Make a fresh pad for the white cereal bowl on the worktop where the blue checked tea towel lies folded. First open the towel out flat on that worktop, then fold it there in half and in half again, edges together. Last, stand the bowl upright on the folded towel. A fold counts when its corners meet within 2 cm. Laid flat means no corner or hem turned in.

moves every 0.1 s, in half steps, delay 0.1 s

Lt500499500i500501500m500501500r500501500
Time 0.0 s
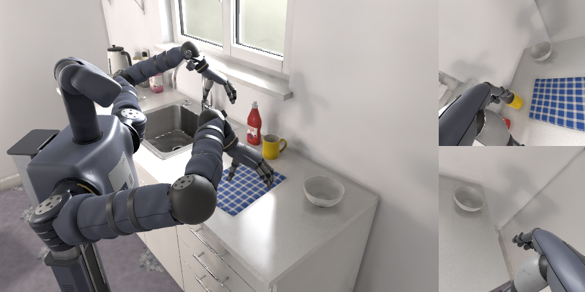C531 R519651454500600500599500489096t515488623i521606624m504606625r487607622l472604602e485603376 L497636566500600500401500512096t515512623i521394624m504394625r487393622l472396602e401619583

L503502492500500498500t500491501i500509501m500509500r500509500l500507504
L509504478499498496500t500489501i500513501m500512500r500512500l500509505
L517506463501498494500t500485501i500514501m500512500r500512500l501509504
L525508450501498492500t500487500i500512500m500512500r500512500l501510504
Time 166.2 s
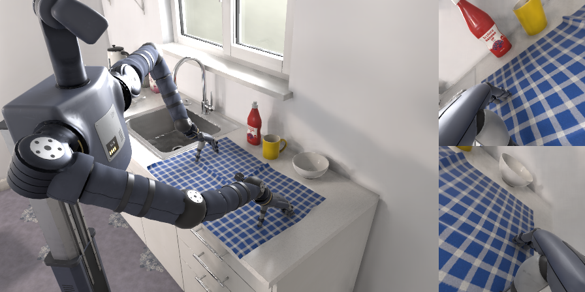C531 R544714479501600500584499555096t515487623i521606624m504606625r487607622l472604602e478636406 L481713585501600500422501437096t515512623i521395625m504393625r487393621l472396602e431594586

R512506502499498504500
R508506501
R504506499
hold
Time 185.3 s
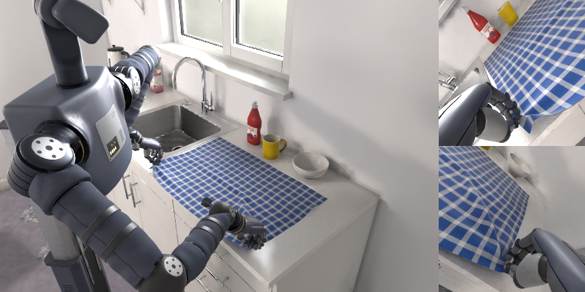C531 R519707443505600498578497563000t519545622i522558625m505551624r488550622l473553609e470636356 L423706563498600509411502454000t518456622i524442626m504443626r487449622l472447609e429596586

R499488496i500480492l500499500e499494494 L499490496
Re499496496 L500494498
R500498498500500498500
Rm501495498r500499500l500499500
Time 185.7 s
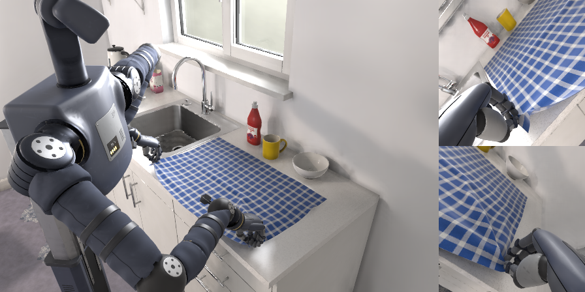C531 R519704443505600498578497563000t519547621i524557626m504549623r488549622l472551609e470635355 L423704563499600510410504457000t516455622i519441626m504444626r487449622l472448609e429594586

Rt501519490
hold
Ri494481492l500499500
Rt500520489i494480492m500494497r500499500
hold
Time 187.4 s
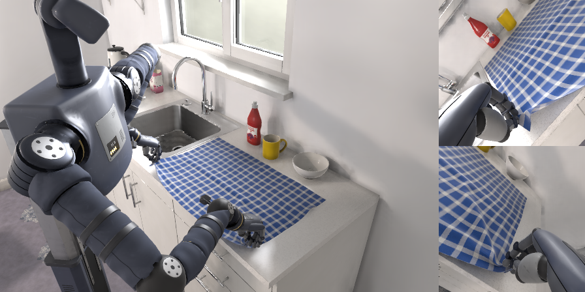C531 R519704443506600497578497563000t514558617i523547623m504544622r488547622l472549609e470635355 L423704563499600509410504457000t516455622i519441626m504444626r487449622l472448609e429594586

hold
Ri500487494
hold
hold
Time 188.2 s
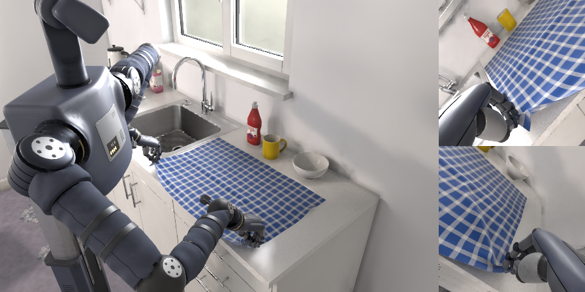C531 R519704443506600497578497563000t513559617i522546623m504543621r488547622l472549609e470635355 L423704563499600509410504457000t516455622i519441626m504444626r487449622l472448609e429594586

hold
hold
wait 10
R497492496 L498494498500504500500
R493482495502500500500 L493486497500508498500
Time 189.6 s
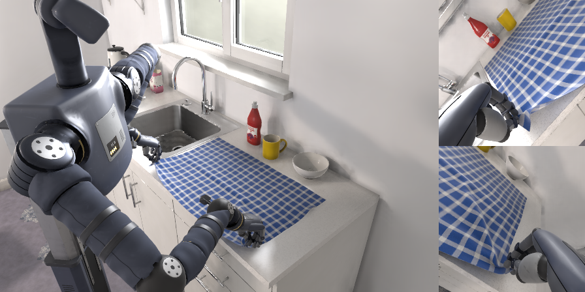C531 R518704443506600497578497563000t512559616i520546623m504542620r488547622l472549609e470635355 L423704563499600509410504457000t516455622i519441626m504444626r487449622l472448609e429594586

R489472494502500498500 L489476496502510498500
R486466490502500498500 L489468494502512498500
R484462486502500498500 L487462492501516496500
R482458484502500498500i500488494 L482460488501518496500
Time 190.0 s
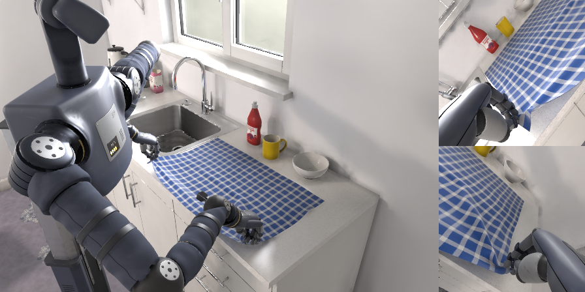C531 R517698441507600499578495563000t512559616i520546623m504542620r488547622l472549609e469633352 L422699562501599510407505464000t516455622i519441626m504444626r487449622l472448609e429591586

R481458483502500498500 L482460488499518496500
R482458484504500497500 L484462490499518496500
R482458484504500497500 L484464490501518496500
R481460481502500498500t507512493m500501501 L484464488501518496500
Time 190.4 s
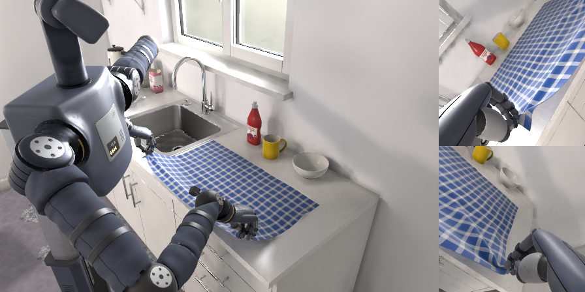C531 R512689438509600501578492562000t511558617i519546623m504541620r488547622l472549609e467629345 L418690560506599510403508477000t516455622i519441626m504444626r487449622l472448609e429586586

R481462481502500498500 L482464486499518496500
R481462481502500498500 L482466484499516496500
R477464483502498498500 L480470485500516498500
R475466481 L480470487498516498500
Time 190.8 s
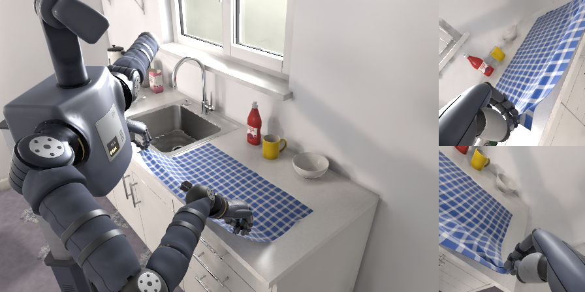C531 R508680434512599503578489562000t511558617i519546623m504541620r488547622l472549609e464625339 L415682556510599510401511490000t517455622i519441626m504444626r487449622l472448609e429583585

R473464482502500498500 L480472487497516496500
R473462482 L480474485499516496500r500501500
R477470483 L480478487500514498500
R484478484500500500500 L484482488498510498500
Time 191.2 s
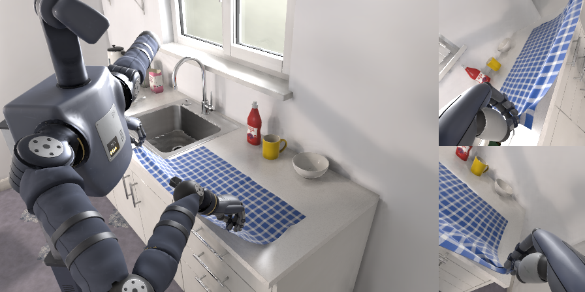C531 R503672430513599504577487562000t511558617i519546623m504541620r488547622l472549609e460622333 L410676553513599508401513503000t517455622i519441626m504444626r487449622l472448609e430582585

R490486489 L489488492498506498500
R495492495 L491492495500504500500
R498496498
hold
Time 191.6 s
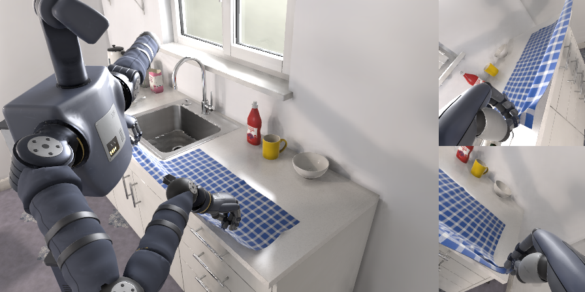C531 R500669427514599504577487562000t511558617i519546623m504541620r488547622l472549609e458620331 L408673551515599506401514508000t517455621i519441626m504444626r487450622l472448609e430583585

hold
hold
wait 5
R498498498500500498500 L495496497500502500500
R495494497 L493492495
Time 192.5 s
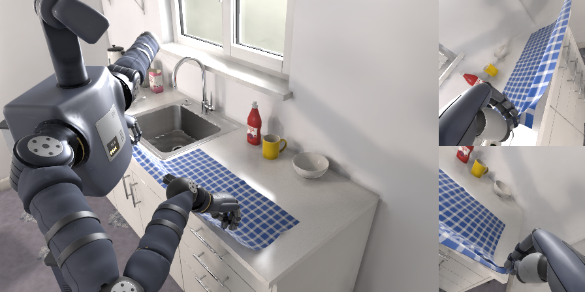C531 R500669427514599504577487562000t511558617i519546623m505541620r488547622l472549609e458619331 L408673551515599506401514509000t517455621i519441626m504444626r487450622l472448609e430583585

R493492495m500501501 L491486491500502498500
R493490493 L486482490500504498500
R495492495 L486480490
R495492497 L489482492500502498500
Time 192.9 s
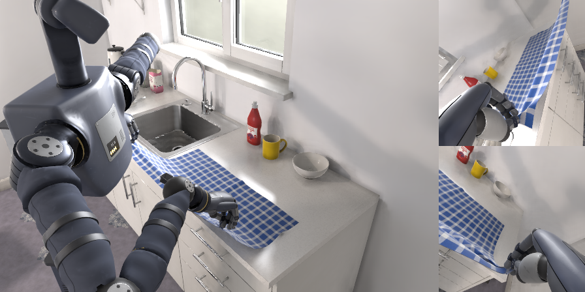C531 R499667426514599504577486562000t511558617i519546623m505541620r488547622l472549609e457619330 L405669549516599506402515511000t517455621i519441626m504444626r487450622l472448609e430584585

R496494499 L493488493e504512501
R500496500 L495494497500502500500e504510499
R507496505 L505496503500502500500
R516496510 L514500510500500498500
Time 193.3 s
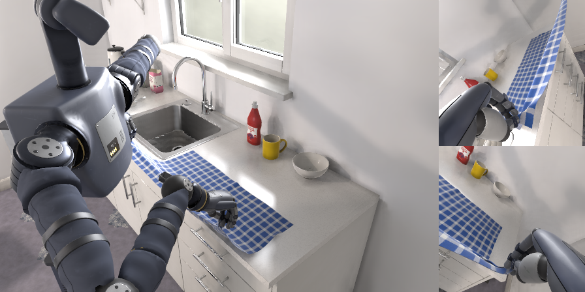C531 R498666426514599504577486562000t511558617i519546623m505541620r488547622l472549609e457618329 L404667548516599505402516512000t517455621i519441626m504444626r487450622l472448609e430586586

R527498518 L523504519501498496500
R536498525 L530508526503498495500
R541498530 L537510529503498495500
R541498532 L541510532503498495500
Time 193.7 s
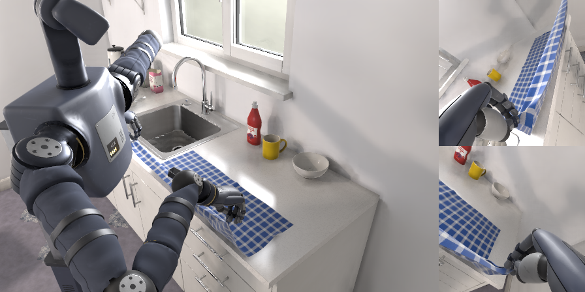C531 R505665431514599504577487562000t511558617i519546623m505541620r488547622l472549609e462618333 L410668553519598507402518512000t517455621i519441626m504444626r487450622l472448609e432581585

R543498532 L541510532503498495500
R543498532 L539510531503498495500
R543500532 L537510529503494495500
R543502534 L537510529502490498500
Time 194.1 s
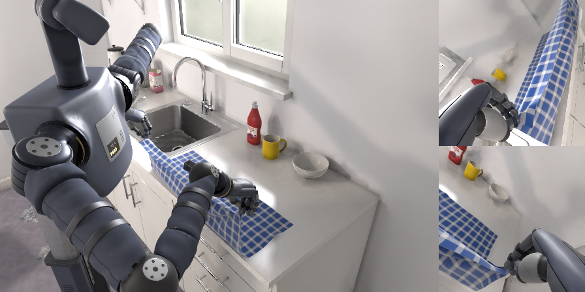C531 R514665438514599504577487562000t511558617i519546623m505541620r488547622l472549609e469619341 L419671560522597509403521510000t517455621i519441626m504444626r487450622l472448609e434575583

R546508536500502502500 L539512531502486502500
R548512537 L541512532503484504500
R546514538498502502500 L541514530503484504500
R542516536 L541514528501482504500
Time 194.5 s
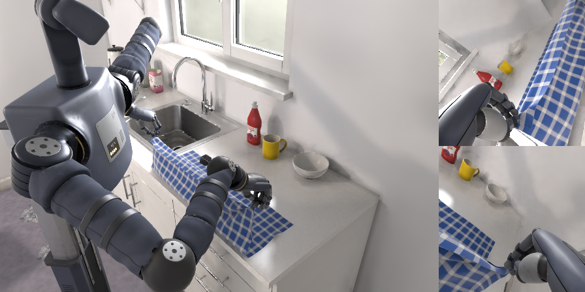C531 R524667447512599503578488562000t511558617i519546623m505541620r488547622l472549609e476619350 L427674567520597513402520500000t517455621i519441626m504445626r487450622l472448609e435569582

R541518532498502500500 L538516527501482504500
R541522530 L534520527501480504500
R541526530498502502500 L534522525499478506500
R539532529 L534524523497476508500
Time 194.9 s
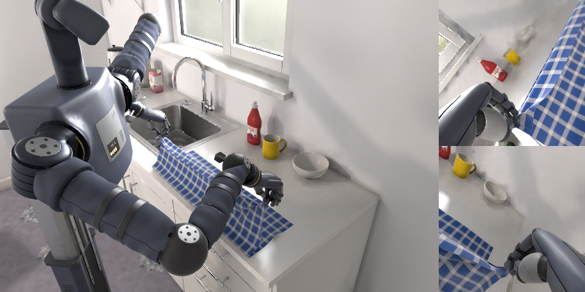C531 R534672454511599502579490561000t511558617i519546623m505541620r488547622l472549609e481620361 L435678573514598515402517485000t517455621i519441626m504445625r487450622l472448609e435565580

R538534527 L531528522497474507500
R534538525498502500500 L528530522497474507500
R532540524498502502500 L525532521495474507500
R528542524m500501501 L523534519495474507500
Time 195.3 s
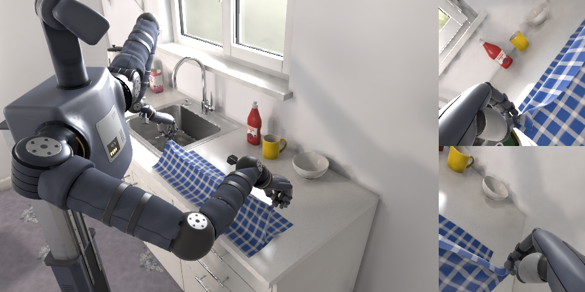C531 R542680460509600500580493560000t511558617i519546623m505541620r488547622l472549609e484623371 L442685578506599514406510466000t517454621i519441626m504445625r487450622l472448609e434565580

R526544523500502500500 L523534519495476507500
R525544521 L523534517495478505500
R525548519 L521536517495478505500
R520550515500502498500 L518536516495480505500
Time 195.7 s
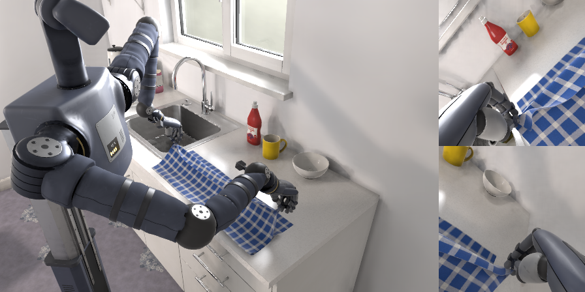C531 R548690465508600500580494559000t511558617i519546623m505541620r488547622l472549609e484626381 L447693582499600510414504449000t517454621i519441626m504445625r487450622l472448609e433569582

R516542512 L514532512496484503500
R511534508500502500500 L509526507496486503500
R507524505 L505518503498490502500i500520492
R504514501 L505510503500496500500
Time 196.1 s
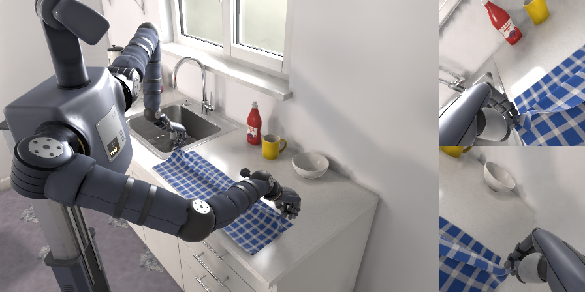C531 R551699468508600499581494559000t511558617i519546623m505541620r488547622l472549609e483630389 L449699585496600506421500439000t517454621i519441626m504445625r487450622l472448609e432574583

L502506500500498500500i501520492
R500502500 Lm500510495l500501500
Lt501481490i503522491
hold
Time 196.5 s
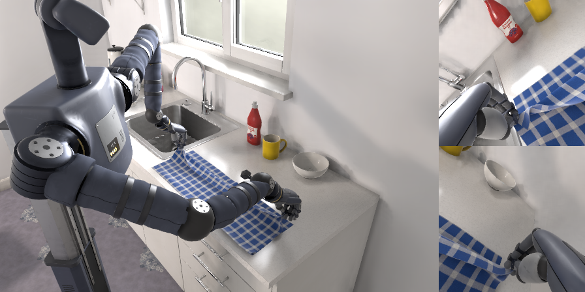C531 R551700468508600499581494558000t511558617i519546623m505540620r488547622l472549609e483630391 L450701585496600506422500438000t520450620i520440626m503446625r487450622l472448609e432576584

hold
Li494518492r500501500l500501500
Lt502490494i495509496m501502500
hold
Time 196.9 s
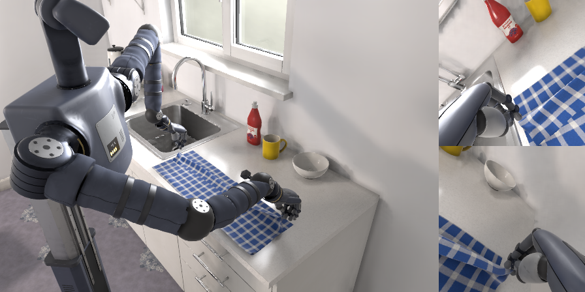C531 R551700468509600499581493558000t511558617i519546623m505540620r488547622l472549609e483630391 L450701585496600506422500438000t516440615i524454622m504454621r487450622l472449609e432576584

Lt503491495r500498500l500498500
Li497510496r500498500
Li497510495
Li497511495
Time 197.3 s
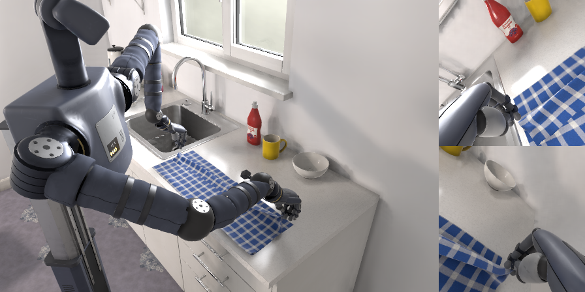C531 R551700468509600499581493558000t511558617i519546623m505540620r488547622l472549609e483630391 L450701585496600506422500438000t515440616i523451623m505454622r487449622l472448609e432576584

Lt504490494m500503498
Lt504490494m500503499
hold
Li499512494
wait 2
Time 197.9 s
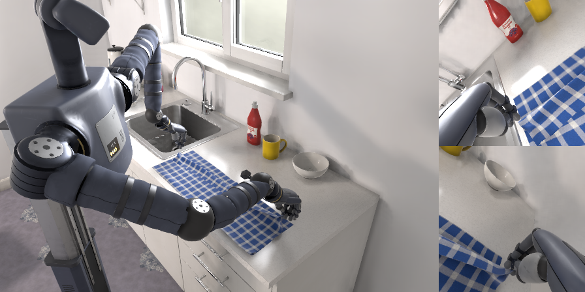C531 R551700468509600499581493558000t511558617i519546623m505540620r488547622l472549609e483630391 L450701585496600506422500438000t514440616i522452623m504454622r487449622l472447609e432576584

Li496509496
Lt503490494
R500500500
R500504502 Li499511495
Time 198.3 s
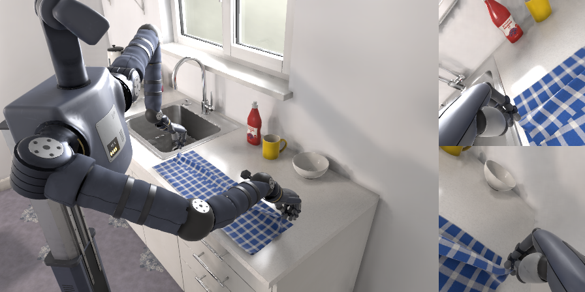C531 R551700468509600499581493558000t511558617i519546623m505540620r488547622l472549609e483630391 L450701585496600506422500438000t513439616i521452623m504455622r487449622l472447609e432576584

R505506505
R509510509 Li499511495
R512512510 Lt504490494m501503499
R512518510 Li496508496
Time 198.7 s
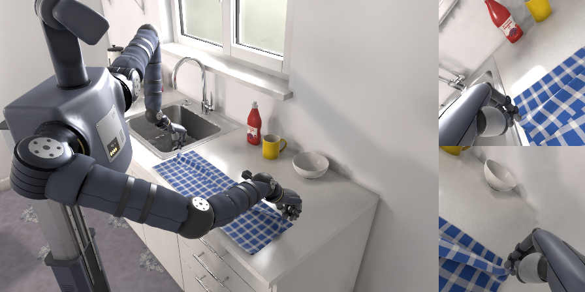C531 R552701469508600500581493558000t511558617i519546623m505540620r488547622l472549609e483631394 L450701585496600506422500438000t515439616i524455622m504455622r487449622l472447609e432576584

R510520513
R508522511
R505522507498500500500 Li498510495
R503520504
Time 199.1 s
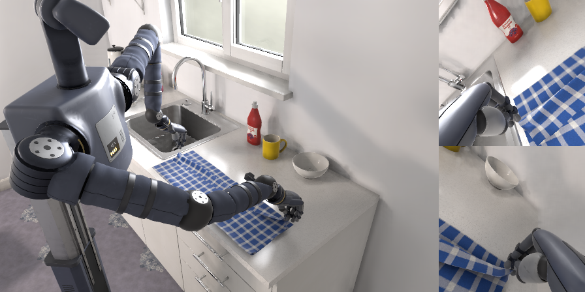C531 R555706472508600499581494558000t511558617i519546622m505540620r488547622l472549609e482632401 L450701585496600506422500438000t514438615i521454623m504455622r487449622l472447609e432576584

R501514504 Li499511495
R500510502
R500506502500500502500
hold
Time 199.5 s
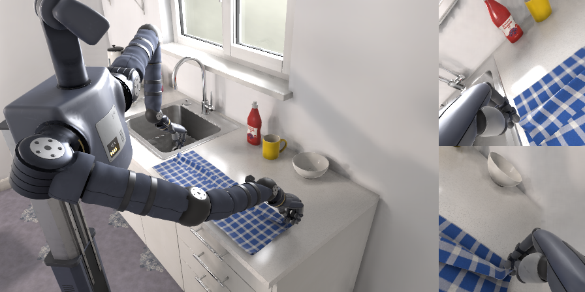C531 R555709473508600498581495559000t511558617i519546622m505540620r488547622l472549609e480633405 L450701585496600506422500438000t513439616i519454623m504458620r487449622l472447609e432576584

hold
hold
Rt507510495i501491496m500503502r500501500l500502501 Lt505493496i500508496m500498502r500498500l500498501
Rt505491503i501505501m499516505r499509501l496511503 Lt503515506i501490503m499483506r500489502l496486503
Rt502469508i501526504m497535507r499526502l497526502 Lt501542511i502468505m499465507r499471502l498472502
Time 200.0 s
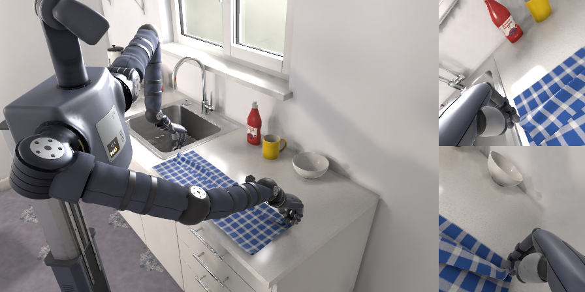C531 R555710473507600499581495559000t512558617i520546623m505541620r488547622l472549609e480633406 L450701585496600506422500438000t513438616i519454623m504458620r487449622l472447609e432576584

Rt499452508i500538503m499539506r500535500l500533500 Lt498558509i501456503m499450505r499462500l500465498
Rt499453509m499541506r500526499l503527498 Lt501556510i500459503m498453507r501470499l502476497
Rt499454510i500531503m498538508r501512498l504513498 Lt500555511i501464503m499460508r501484498l501487496
Rt500463505i498518500m500523503r501507499l502506498 Lt501547507i499474501m500475504r501493499l502492497
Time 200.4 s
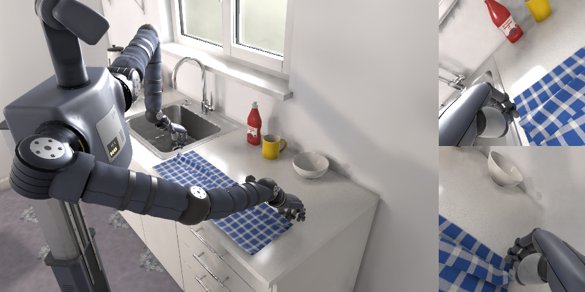C531 R555710473507600499581495559006t515544620i523568625m503562623r487580623l470583611e480633406 L450701585496600506422500438000t514449618i522437626m503437622r487412623l470412610e432576584

Rt501487500m501506500 Lt501518499i499491498m501491499
Rr500504500 Ll502497499
Ll501499500
Lm501498500
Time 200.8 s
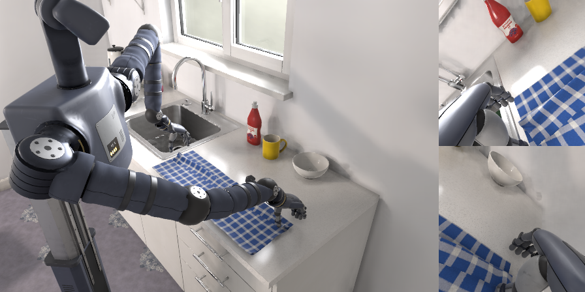C531 R555710473507600499581495559062t515508625i521586625m504585626r488586622l472588609e480633406 L450701585496600506422500438075t515498625i521408626m503408625r487406622l472404607e432576584

hold
hold
hold
R500496498
R497490496
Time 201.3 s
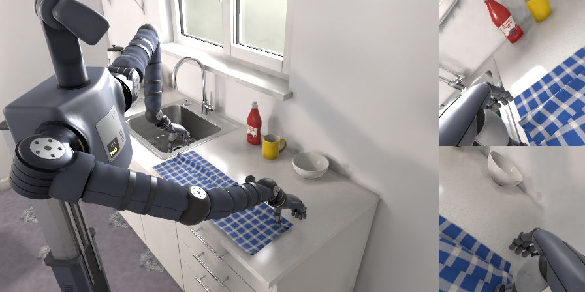C531 R555710473507600499581495559063t515508625i521586625m504586626r487587622l472588609e480633406 L450701585496600506422500438079t515500624i521406625m504406625r487406622l473406607e432576584

R495484495
R493478495500500502500
R493474493
R491472493500500502500
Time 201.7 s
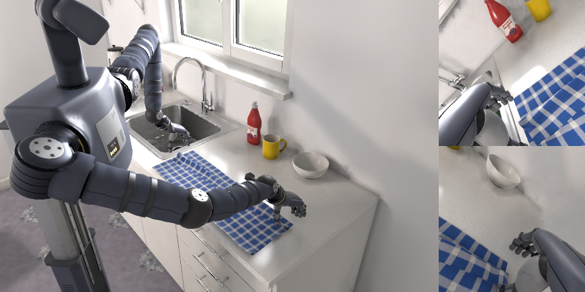C531 R554706472506600499581496558063t515508625i521586625m504586626r487587622l472588609e482632402 L450701585496600506422500438079t515500624i521406625m504406625r487406622l473406607e432576584

R491476493500500502500
R493480495
R497486494500500502500
R498492498
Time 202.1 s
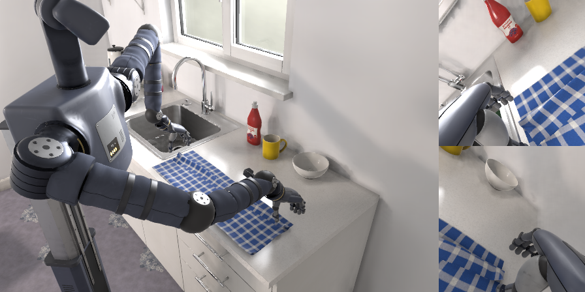C531 R552701470506600499581496558063t515508625i521586625m504586626r487587622l472588609e483630396 L450701585496600506422500438079t515500624i521406625m504406625r487406622l473406607e432576584

R500496498
hold
hold
hold
R496500499t500491500i500508500m500508500r500508500l500506498 L503500493t500507500i500493500m500494500r500494500l499494497
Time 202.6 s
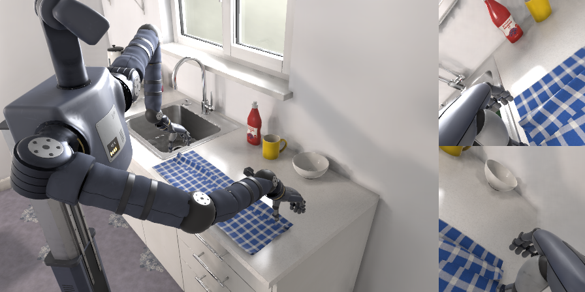C531 R552700470505600499581497558063t515508625i521586625m504586626r487587622l472588609e484629395 L450701585496600506422500438079t515500624i521406625m504406625r487406622l473406607e432576584

R490500497500500502500t500485500i500512500m500514500r500514500l500510496 L508500487
R485504494501498504500l500510496 L517500477502500498500t500505500i500495500
R485508492501496504500i500507500l500507497 L522500471503500495500
R483512492501496506500 L525504466503500495500
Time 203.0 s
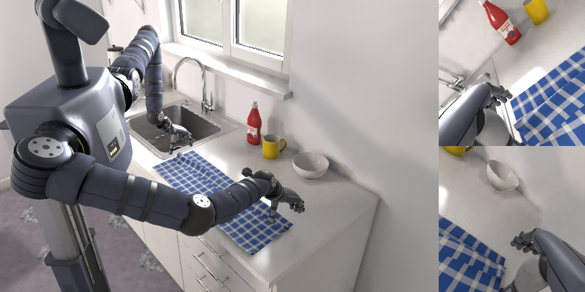C531 R550701469503600499581498559089t514494625i521597626m504599626r487600622l472598605e483629393 L453701581497600507422502438092t515507625i521400625m504400625r487400622l473403606e432576584

R481516493501498506500i500502500 L527508464503502495500
R481524495501498504500 L527512466
R483530496 L525518466502500498500
R488532498 L520522473
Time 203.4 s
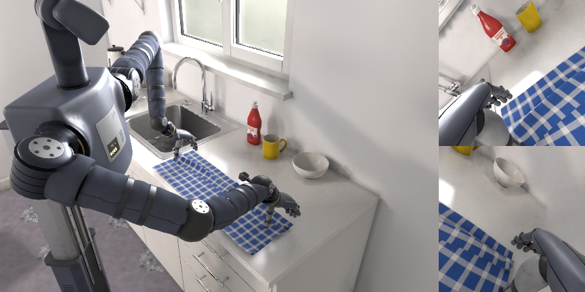C531 R546705468500600500579500561092t515493625i521600626m504600626r487600622l472601604e483631391 L459703574500600509421505438092t515507625i521400625m504400625r487400622l473403606e432582585

R492530499 L513522480
R494522499 L508516487
R498512498 L503512492
hold
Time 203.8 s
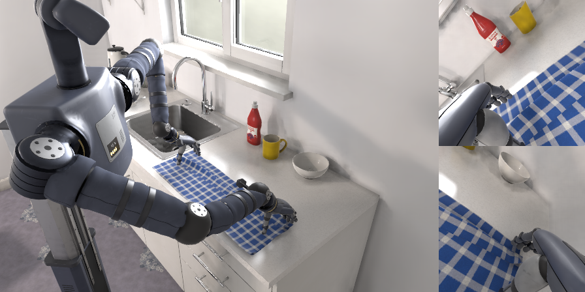C531 R544711468500600500579500561092t515493625i521600626m504600626r487600622l472601604e481634392 L461707570500600509422506438092t515507625i521400625m504400625r487400622l473403606e432590586

hold
L500500500
hold
R500500500
R500502500
R500504502
R500508502
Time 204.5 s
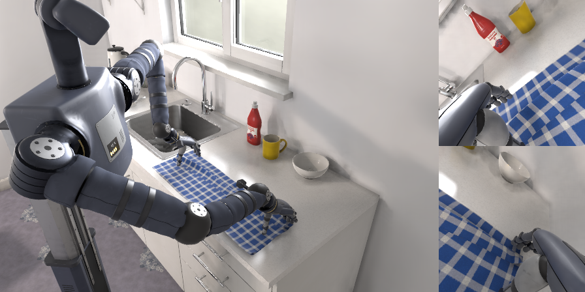C531 R544711468500600500579500561092t515493625i521600626m504600626r487600622l472601604e481634392 L461708570500600509422506438092t515507625i521400625m504400625r487400622l473403606e432591586

R500510500
R500510500
R500508500
R500506500
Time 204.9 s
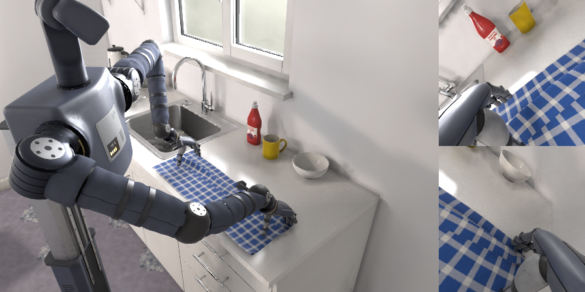C531 R544713468500600500579500561092t515493625i521600626m504600626r487600622l472601604e480635394 L461708570500600509422506438092t515507625i521400625m504400625r487400622l473403606e432591586

Rm500501500
R500506498
Rt501501500
Rm500501500
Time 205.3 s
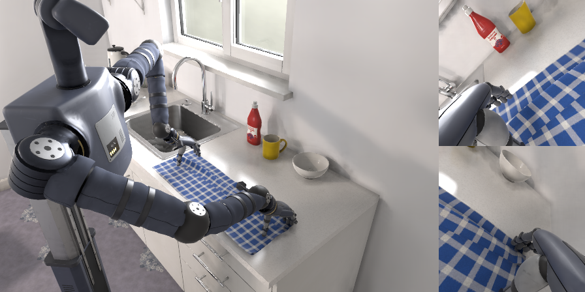C531 R545713468501600500579500561092t515492624i521600626m504600625r487600622l472601604e480635394 L461708570500600509422506438092t515507625i521400625m504400625r487400622l472402606e432591586

hold
Rt501497499i500504499m500506500r500505500l500503498
Rt501495499i500506499m500509500r500507500l500504498
R498506500t501494499m500509500
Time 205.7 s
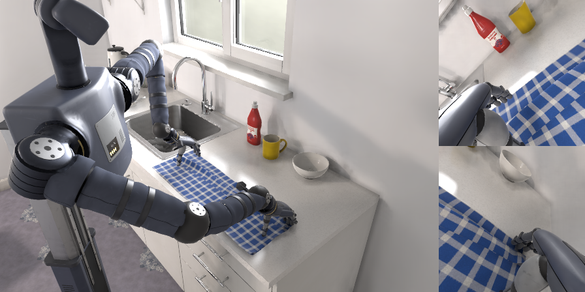C531 R545713468501600500579500561096t515492624i521602625m504602625r487603622l472601604e480635394 L461708570500600509422506438092t515507625i521400625m504400625r487400622l472402606e432591586

Rt500495499m500507500
Rt500497499
Rt500499500
Rm500501500
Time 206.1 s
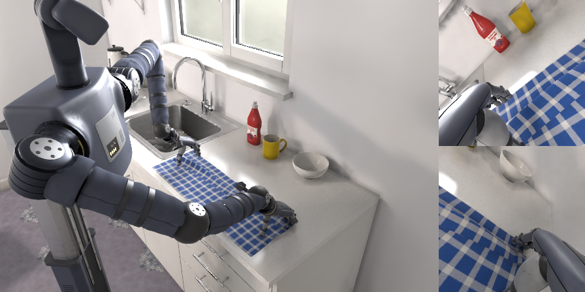C531 R544714468501600500579499561096t516486622i521604625m504610625r487607622l472604602e480635394 L461708570500600509422506438092t515507625i521400625m504400625r487400622l472402606e432591586

Rt500501501m500499500
hold
Rm500498500
Rt499502500
Rm500497500
